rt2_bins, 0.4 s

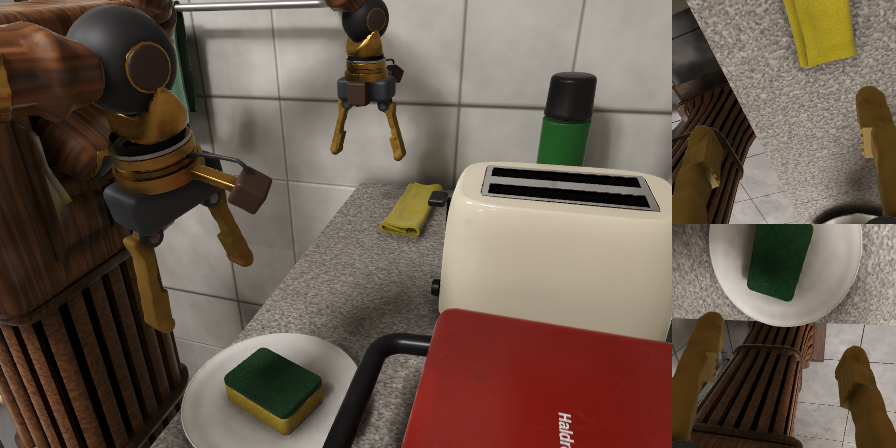R 399 -155 176, 0 17 -99, -30 -94 -16, 85. L 427 308 156, 0 0 -100, 100 -8 0, 100. Camera 663 -480 430, -32 83 -45, 94 34 -5

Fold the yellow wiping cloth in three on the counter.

1 128 128 128 128 128 128 39 128 128 128 128 128 128 0
